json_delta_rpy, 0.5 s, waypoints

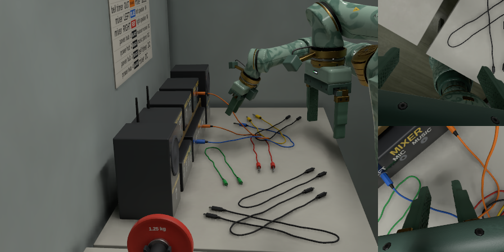R 446 -542 127, 35 -36 -87, -72 -69 -1, 30. L 470 213 302, 0 0 -100, 0 -100 0, 110. Base. Camera 935 1148 622, -19 -94 -30, -98 21 -4

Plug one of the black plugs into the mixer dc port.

{"right": {"position": {"x": -104.3, "y": -84.5, "z": 1.2}, "rotation": {"roll": -0.1, "pitch": 0.1, "yaw": -35.7}}, "left": {"position": {"x": 0.4, "y": 0.1, "z": -0.2}}, "base": {"forward": 0.1, "left": 0.0, "turn_left": 0.0}}
